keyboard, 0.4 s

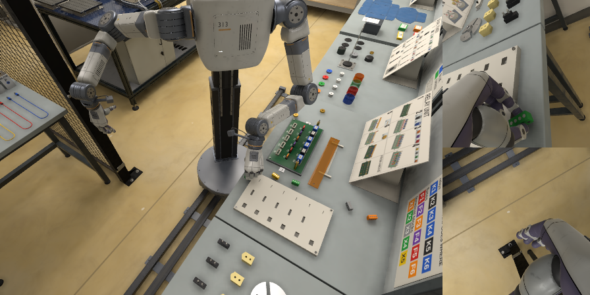R -541 809 843, 13 71 69, -12 71 -70, 96, tips 15 -12 123, 21 106 124, 4 106 125, -13 107 122, -28 104 102. L 101 886 562, -1 100 0, 11 0 99, 2, tips 15 -34 124, 16 -58 125, 6 -43 72, -10 -40 63, -21 -39 57. Base. Camera 910, -1 78 63, 100 2 0

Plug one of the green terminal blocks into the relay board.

L> r22 x1 thumb 1 -1 0 middle 0 0 -4 ring 0 0 -5 little 0 0 -3
